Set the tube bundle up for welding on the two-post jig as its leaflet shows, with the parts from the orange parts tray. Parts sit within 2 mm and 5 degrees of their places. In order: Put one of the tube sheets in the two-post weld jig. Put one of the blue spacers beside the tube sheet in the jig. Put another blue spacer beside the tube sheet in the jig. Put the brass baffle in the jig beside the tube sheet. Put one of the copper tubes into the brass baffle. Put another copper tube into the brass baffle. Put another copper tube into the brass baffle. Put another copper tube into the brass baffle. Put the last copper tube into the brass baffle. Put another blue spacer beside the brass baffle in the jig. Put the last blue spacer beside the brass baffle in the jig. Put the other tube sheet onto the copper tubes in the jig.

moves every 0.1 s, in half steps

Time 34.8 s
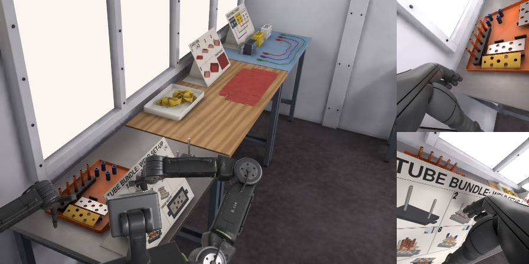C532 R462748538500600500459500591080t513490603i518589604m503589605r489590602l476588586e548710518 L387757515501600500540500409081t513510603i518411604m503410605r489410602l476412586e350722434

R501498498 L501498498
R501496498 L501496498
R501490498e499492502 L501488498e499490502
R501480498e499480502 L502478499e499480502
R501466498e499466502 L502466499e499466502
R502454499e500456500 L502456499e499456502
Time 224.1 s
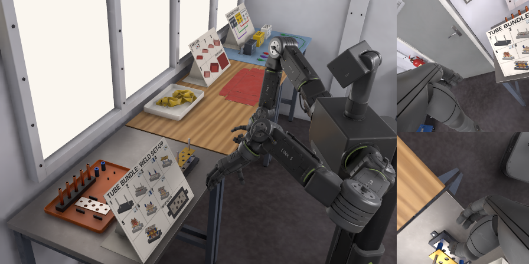C532 R555764664412536530532593485029t512518604i520560605m505560605r492534555l482533551e595654659 L528694488500600501599500511081t513510603i518411604m503410605r489410602l476412586e594659428

R510486510499504496500
hold
R503498500
hold
hold
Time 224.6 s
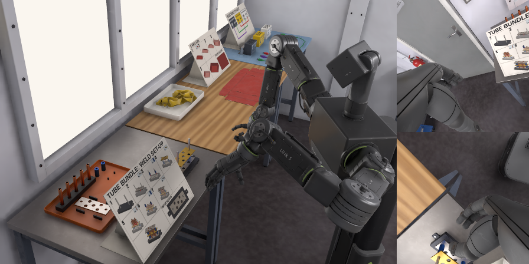C532 R556763666413538532534593483030t512518604i520560605m505560605r492534555l482533551e596651658 L528694488500600500599500511081t513510603i518411604m503410605r489410602l476412586e594659428

R501496501
R498492504501504501500
R494486514503512506500e510496502
R489478524503520509500e522494506
R486468535503528511500e537494509
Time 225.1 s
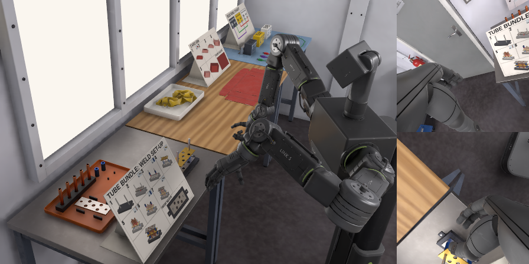C532 R554761668414535538530594482030t512518604i520560605m505561605r492534555l482533551e597651659 L527694488500600500599500511081t513510603i518411604m503410605r489410602l476412586e594660428

R486460543502536514500e546492511
R487456548500544517500e555496514
R492454549495552518500e563500517
R496454548490558518500e572506518
R500458544484564518500e577512521
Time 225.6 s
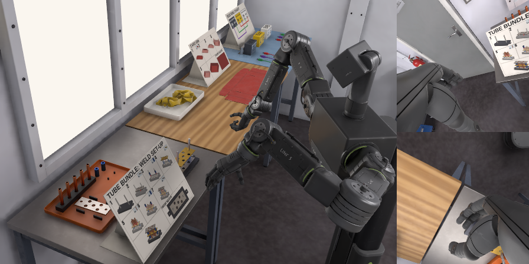C532 R552752679428527563512595473030t512518604i520560605m505561605r492534555l482533551e608650661 L528694488500600501599500511081t513510603i518411604m503410605r489410602l476412586e594659428

R505466534474566516500e580522521
R509474521464568517500e580532521
R517486515454574519500e580540521
R527498513444584520500e577550518
R534512509436592519500e573558516
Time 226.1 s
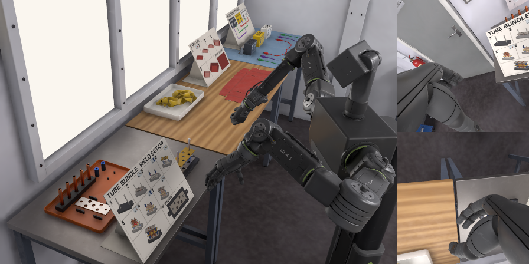C532 R556749685462542583481584449030t512518604i520560605m505561605r492534555l482533551e624656665 L528694488500600501599500511081t513510603i518411604m503410605r489410602l476412586e594659428

R533522497429594521500e566564515
R522526479423590521500e558570514
R508526459419582519500e546572511
R492522442417574518500e537574509
R479514432417564518500e528572506
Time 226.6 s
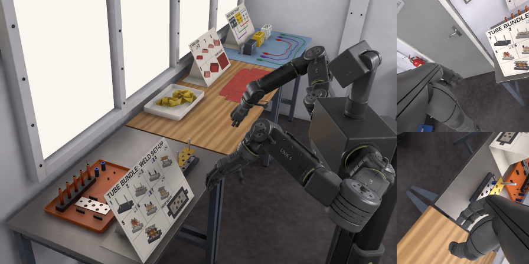C532 R560755679499580561437547438030t512518604i520560605m505561605r492534555l482533551e636669668 L528694488500600501599500511081t513510603i518411604m503410605r489410602l476412586e594660428

R469504427420556515500e517570506
R462494428426546515500e510564505
R459488431432538512500e504556504
R461482438440530512500
R465480448450524511500e497538503
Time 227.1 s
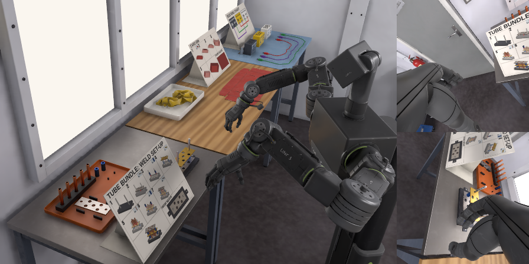C532 R552755664503599516417511446030t512518604i520560605m505561605r492534555l482533551e638681669 L528694488500600500599500511081t513510603i518411604m503410605r489410602l476412586e594660428

R473480460462518509500
R481484471473512506500
R491490481484506504500
R497494491491502503500
hold
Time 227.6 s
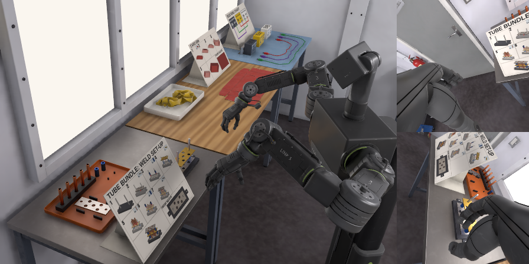C532 R549753659500600500413500451030t512518604i520560605m505561605r492534555l482533551e638684669 L528694488500600500599500511081t513510603i518411604m503410605r489410602l476412586e594660428

hold
hold
hold
B502500500
B507500500
B515500500
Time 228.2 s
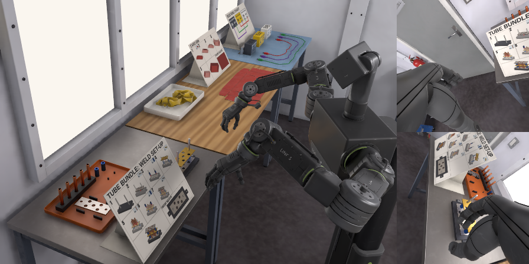C532 R548752659500600500413500451030t512518604i520560605m505561605r492534555l482533551e637685669 L527694488500600500599500511081t513510603i518411604m503410605r489410602l476412586e593660428

R497500497 B523500500
B530500500
B537500500
B544500500
B550500500
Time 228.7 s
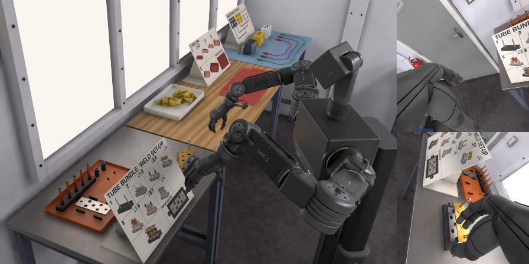C532 R534752657500600500413500451030t512518604i520560605m505561605r492534555l482533551e620685667 L513694486500600500599500511081t513510603i518411604m503410605r489410602l476412586e576660426

B554500500
B557500500
B560500500
B562500500
B563500500
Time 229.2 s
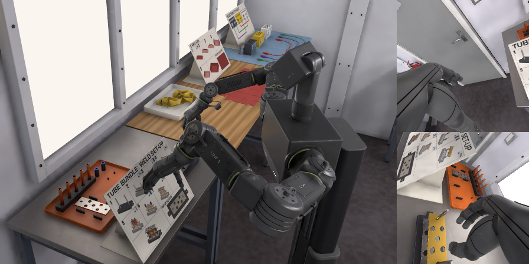C532 R501752653500600500413500451030t512518604i520560605m505561605r492534555l482533551e590685663 L480694483500600500599500511081t513510603i518411604m503410605r489410602l476412586e546660422

B562500500
B561500500
B558500500
B554500500
B549500499
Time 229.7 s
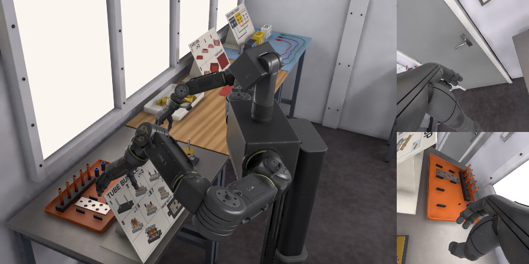C532 R470753650500600500413500451030t512518604i520560605m505561605r492534555l482533551e560685660 L449694479500600500599500511081t513510603i518411604m503410605r489410602l476412586e516660419

B544500499
B538500500
B532500501
B524500500
B516500500
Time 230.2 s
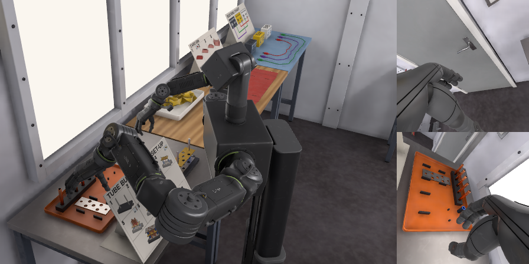C532 R453753648500600500413500451030t512518604i520560605m505561605r492534555l482533551e542685658 L432694477500600500599500511081t513510603i518411604m503410605r489410602l476412586e497660417

B508500500
hold
hold
hold
hold
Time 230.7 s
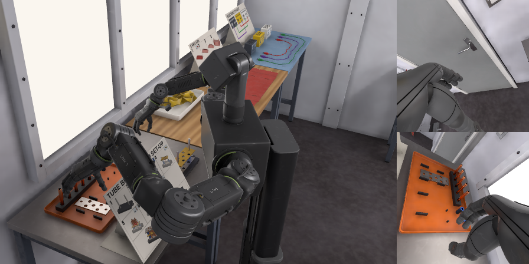C532 R451752648500600500413500451030t512518604i520560605m505561605r492534555l482533551e540685657 L430694477500600500599500511081t513510603i518411604m503410605r489410602l476412586e495660417

hold
hold
hold
hold
R488500490
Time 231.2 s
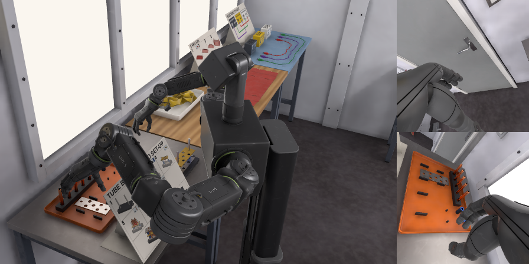C532 R450752648500600500413500451030t512518604i520560605m505561605r492534555l482533551e539685657 L429694477500600500599500511081t513510603i518411604m503410605r489410602l476412586e495660417

R467504479500498500500i500499500
R436510464i499500500
R412516454500496500500i499500500
R398520445500496500500i500501500
R393524442501494501500i501500500
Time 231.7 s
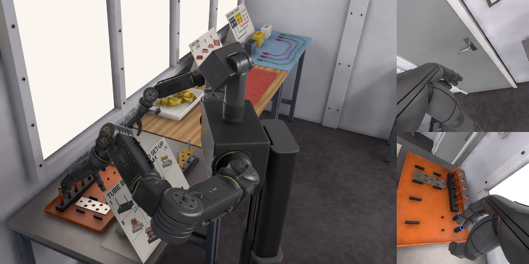C532 R438755641500600500414500449030t512518604i519560605m505561605r492534555l482533551e526685659 L429694477500600500599500511081t513510603i518411604m503410605r489410602l476412586e495660417

R394528441t500501500
R396530439501496501500
R397532441501496501500
R397536443500494503500t500499500
R397540446t500504500i499497500m500498500l500500499
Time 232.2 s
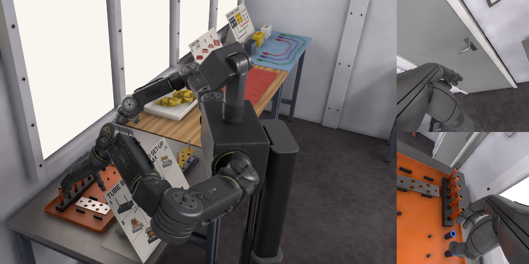C532 R416761630501600500416500446029t512519604i520560605m505561605r492534555l482533551e502688656 L429694477500600500599500511081t513510603i518411604m503410605r489410602l476412586e495660417

R397544446500496503500t500500501i500499500m500499500e381524450
R398548448501496501500t500503500i499498500m500498500
R404548451t500499500i500501500m500501500
R422538461
R446528472501498501500m500501500
